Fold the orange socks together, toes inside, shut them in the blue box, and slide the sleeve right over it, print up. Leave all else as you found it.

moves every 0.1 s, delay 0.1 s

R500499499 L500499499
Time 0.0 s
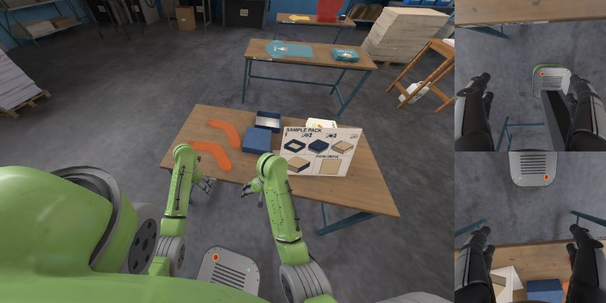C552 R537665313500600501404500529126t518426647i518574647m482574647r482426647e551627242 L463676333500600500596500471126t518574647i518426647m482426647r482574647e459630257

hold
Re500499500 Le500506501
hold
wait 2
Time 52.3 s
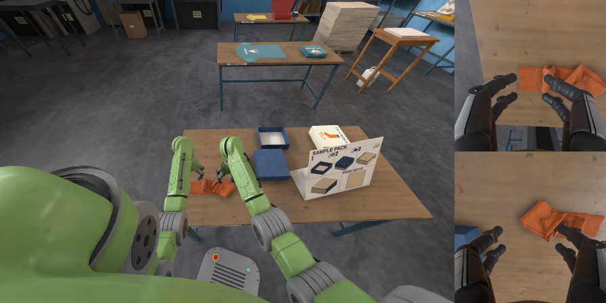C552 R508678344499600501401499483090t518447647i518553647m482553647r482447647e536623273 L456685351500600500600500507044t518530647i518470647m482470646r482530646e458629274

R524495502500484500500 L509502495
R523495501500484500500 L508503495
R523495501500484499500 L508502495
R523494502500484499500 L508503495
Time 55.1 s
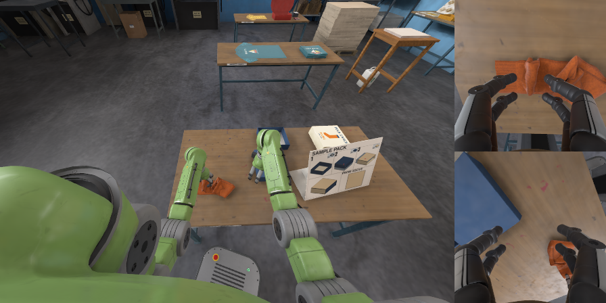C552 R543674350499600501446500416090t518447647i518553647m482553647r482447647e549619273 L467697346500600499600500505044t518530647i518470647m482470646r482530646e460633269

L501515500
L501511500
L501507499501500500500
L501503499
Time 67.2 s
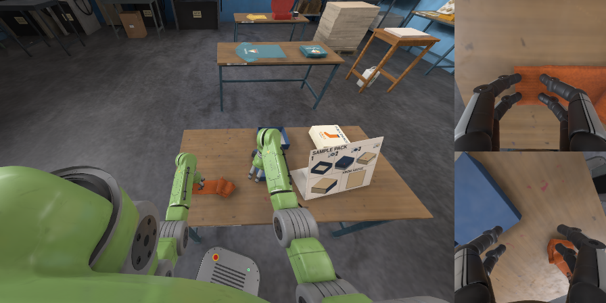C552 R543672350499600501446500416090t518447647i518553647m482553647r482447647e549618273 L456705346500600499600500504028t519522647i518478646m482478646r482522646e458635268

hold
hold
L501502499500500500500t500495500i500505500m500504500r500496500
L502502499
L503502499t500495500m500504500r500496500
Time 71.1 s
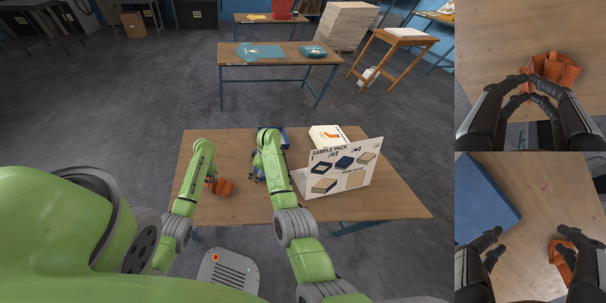C552 R543672350499600500446500416090t518447647i518553647m482553647r482447647e549618273 L479683346500600499599500488000t519505648i518489647m482492647r482507647e462628271

L524497497500506500500
L523498496500506499500
L522503494500506499500
Re500499501 L521508494500505499500e505506502
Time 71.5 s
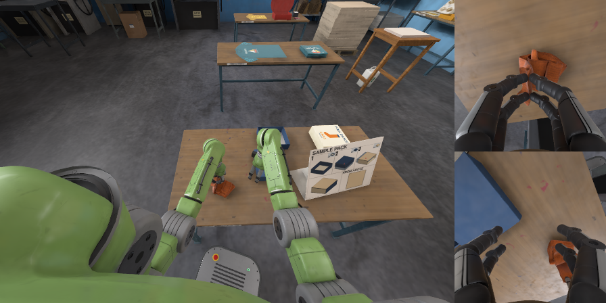C552 R542672350499600500446500416090t518447647i518553647m482553647r482447647e549618273 L489683345500600499598500479000t519505648i518489647m482492647r482507647e464627272

L521511494500504500500
L520514493500504500500
L518514494500504499500
L516515494500504499500
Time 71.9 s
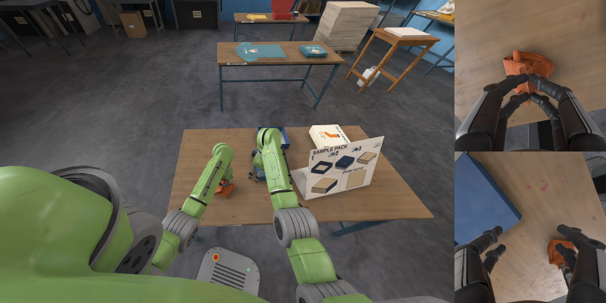C552 R542672350499600500446500416090t518447647i518553647m482553647r482447647e549617273 L497687343499600499596500473000t519505648i518489647m482492647r482507647e466629273

L514515494501503500500
L512515495501503500500
L509512496
L506507498
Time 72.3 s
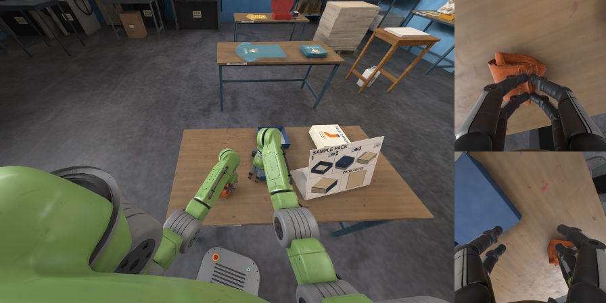C552 R542672350499600501446500416090t518447647i518553647m482553647r482447647e549617273 L504695341499600499595501468000t519505648i518489647m482492647r482507647e467630273

L503503499
hold
hold
hold
L500500498500501500500
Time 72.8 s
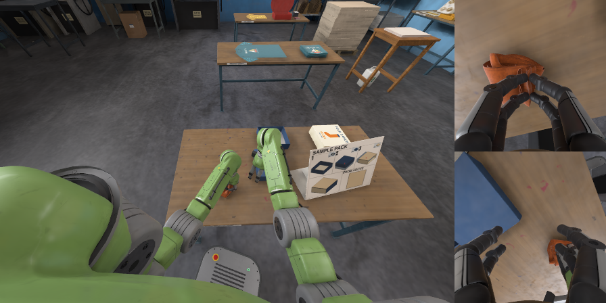C552 R542672350499600501446500416090t518447647i518553647m482553647r482447647e549617273 L505696341500600499595500468000t519505648i518489647m482492647r482507647e468631273

Re500495502 L500500499e501495501
L501501500500500500500
L503503502
L504504502
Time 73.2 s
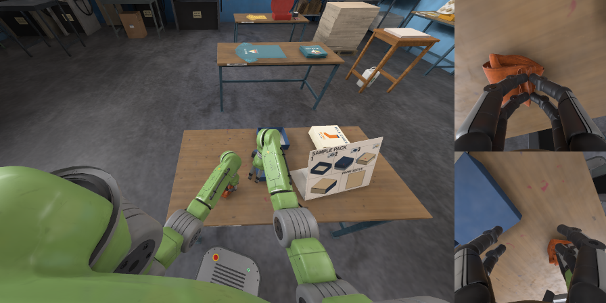C552 R543673350499600500446500416090t518447647i518553647m482553647r482447647e549617273 L505698341499600499595500467000t519505648i518489647m482492647r482507647e468631273

L504502503500499499500
L502502501
hold
hold
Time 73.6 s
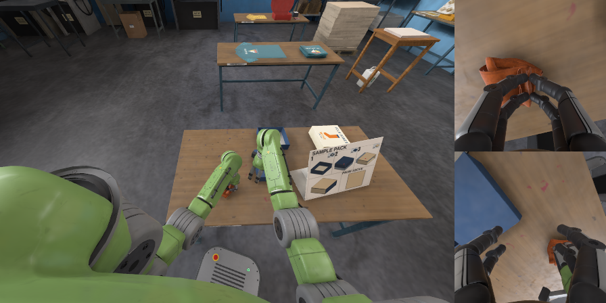C552 R542673350499600500446500416090t518447647i518553647m482553647r482447647e549617273 L507699342500600499595499468000t519505648i518489647m482492647r482507647e469631275

hold
L502499498t499476484i500535478m500533478r500467478
L503499498t499492493i500518490m500516490r500485490
L505499498t499511498i500496498m500494498r500508498
L507499497t500517500i500487500m500486500r500516500
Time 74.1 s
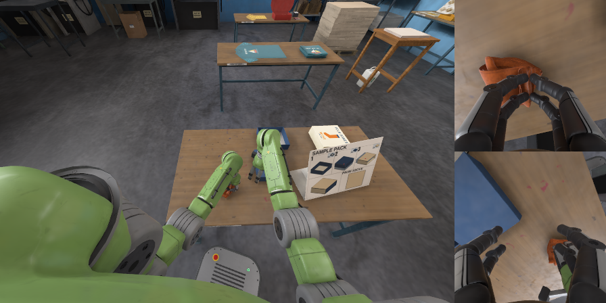C552 R542673350499600501446500416090t518447647i518553647m482553647r482447647e549617273 L507699342500600499595499468000t519506646i518490646m482491646r482507646e469631275

L508498496501500500500t500518501i500484501m500483501r500518501
L508498496t500511500m500488501
L507498497t500503500i500496500m500495500r500505500
L504498499
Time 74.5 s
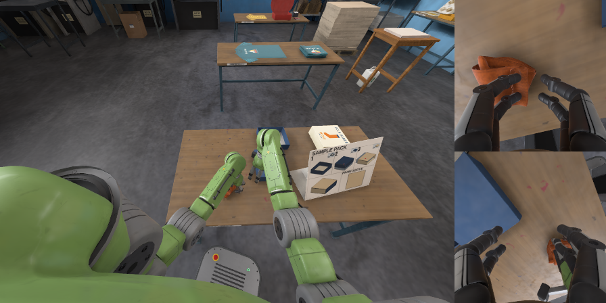C552 R542673350499600501446500416090t518447647i518553647m482553647r482447647e549617273 L511699341500600500595500468032t518524646i518476647m482477646r482524646e470631275

L502499499i500501500m500501500r500499500
hold
hold
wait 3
L500493499t500503500i500497500m500496500r500503500
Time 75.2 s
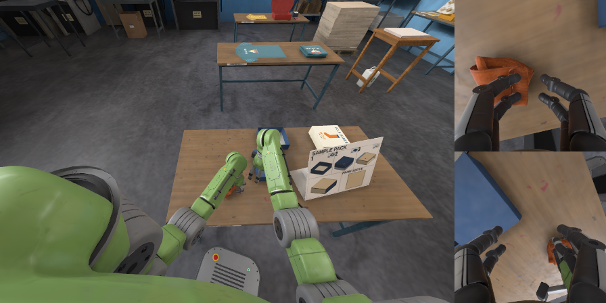C552 R542673350499600501446500416090t518447647i518553647m482553647r482447647e549617273 L512699341500600500595500468031t518523647i518477647m482477646r482523646e470631275

L500487499t500508500i500491500m500491500r500509500
L500480499t500514500i500486500m500486500r500514500
L499475499t500517500i500483500m500483500r500517500
L496472501500501500500t500518500i500482500m500482500r500518500
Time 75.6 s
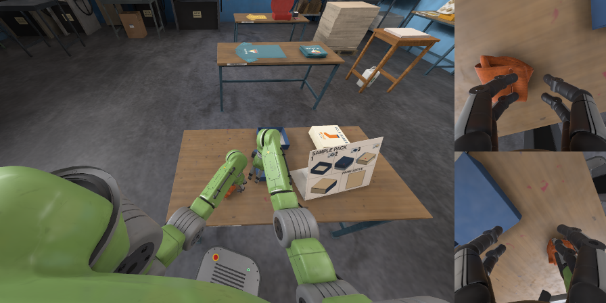C552 R542673350499600500446500416090t518447647i518553647m482553647r482447647e549617273 L512694341500600500595500468046t518531647i518470647m482470647r482531646e470629275

L492473503500502500500t500517500i500481500m500481500r500519500
L485475506499503501500t500517500i500481500m500481500r500519500
L478478510499503501500t500515500i500484500m500484500r500516500
L473482513500503500500t500510500
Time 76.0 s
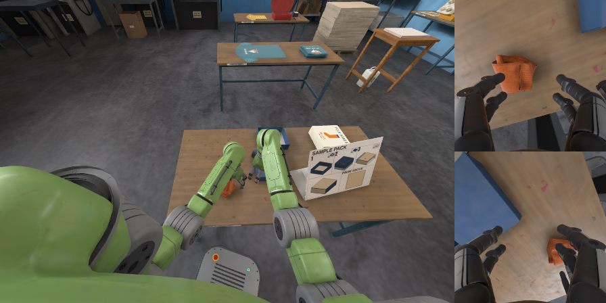C552 R542673350499600501446500416090t518447647i518553647m482553647r482447647e549617273 L509683342501600500594500466085t518551647i518450647m482450647r482550647e469626275

L473485514500502500500
L478489511500501501500
Re500499501 L484493508500501501500e499501506
L491497503
